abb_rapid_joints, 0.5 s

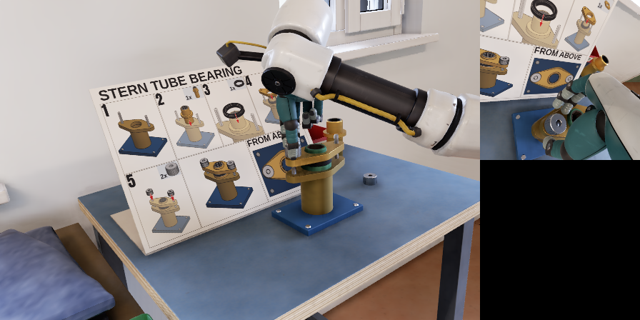R joints 12 1 102 -37 -105 70, 413 -338 148, 1 1 -100, 13 -99 -1, 41, tips 15 19 124, 23 75 126, 6 74 125, -10 40 66, -21 39 60. Torso joints 457. Base. Camera 340 350 383, 22 -91 -34, -98 -20 -9
MoveAbsJ [12.3,1.1,102.2,-36.6,-104.8,69.6], vmax, fine, tool0;
g_MoveTo 40.6;
Set_thumb [15.3,18.8,124.0];
Set_index [23.3,74.6,125.5];
Set_middle [6.4,74.2,124.9];
Set_ring [-9.7,40.4,65.7];
Set_little [-21.0,38.8,59.6];
Set_torso [457.0];
Set_base [0.0,0.0,0.0];

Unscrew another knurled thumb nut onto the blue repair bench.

MoveAbsJ [14.4,0.7,99.0,-38.1,-108.2,75.9], vmax, fine, tool0;
g_MoveTo 34.5;
Set_thumb [15.3,22.8,124.0];
Set_index [23.3,69.7,125.5];
Set_middle [6.4,70.2,124.9];
Set_ring [-9.8,40.4,64.8];
Set_little [-21.2,39.3,59.5];
